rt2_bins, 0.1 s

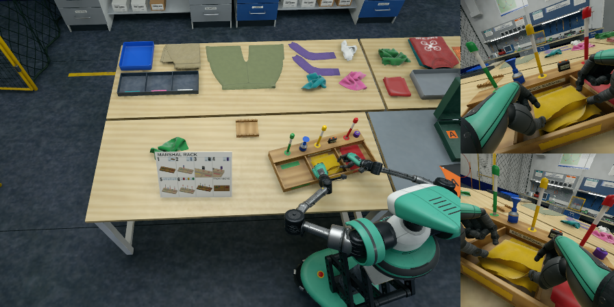R 565 -63 56, 24 45 -86, 95 8 31, 11, tips 15 28 124, 15 65 125, 6 44 73, -10 41 65, -21 39 58. L 555 60 56, 32 -39 -86, -95 -8 -31, 11, tips 15 -29 124, 15 -65 125, 7 -44 74, -10 -40 66, -22 -39 57. Base. Camera -187 864 1725, 51 -15 -84, -29 -96 0

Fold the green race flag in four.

0 128 128 128 128 128 128 221 128 128 128 128 128 128 128 128 128 128 128 128 128 128 129 128 128 128 128 128 128 221 128 128 128 128 128 128 128 128 128 128 128 128 128 128 128 128 128 128
